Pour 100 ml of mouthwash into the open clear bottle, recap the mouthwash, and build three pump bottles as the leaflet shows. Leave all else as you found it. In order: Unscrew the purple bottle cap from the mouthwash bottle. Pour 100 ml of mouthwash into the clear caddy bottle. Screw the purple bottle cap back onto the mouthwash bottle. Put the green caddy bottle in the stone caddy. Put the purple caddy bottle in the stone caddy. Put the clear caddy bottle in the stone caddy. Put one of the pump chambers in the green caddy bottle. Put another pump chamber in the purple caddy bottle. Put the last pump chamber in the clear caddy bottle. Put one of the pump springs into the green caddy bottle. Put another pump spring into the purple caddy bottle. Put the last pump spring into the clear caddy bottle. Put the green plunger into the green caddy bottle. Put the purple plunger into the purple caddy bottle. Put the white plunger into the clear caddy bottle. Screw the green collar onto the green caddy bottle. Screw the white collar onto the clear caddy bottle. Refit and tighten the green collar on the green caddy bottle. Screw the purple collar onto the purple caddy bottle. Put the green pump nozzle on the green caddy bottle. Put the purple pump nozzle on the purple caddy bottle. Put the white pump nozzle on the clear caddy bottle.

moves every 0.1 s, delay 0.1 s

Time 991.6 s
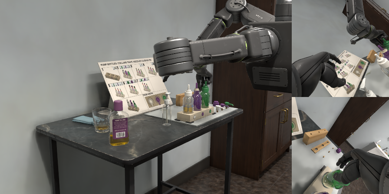C512 R568565618500600500559500581021t512523604i520556605m505556605r492534555l482533550e606471618 L520542570492577564509564424025t506479604i517421605m505463553r491464547l482465542e519513451

hold
hold
hold
hold
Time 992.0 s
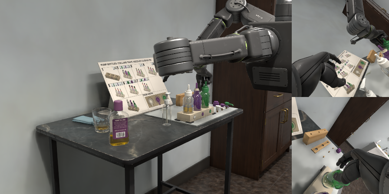C512 R568565618500600500559500581021t512523604i520556605m505556605r492534555l482533550e606471618 L520542570492577564509564424025t506479604i517421605m505463553r491464547l482465542e519513451

hold
hold
hold
hold
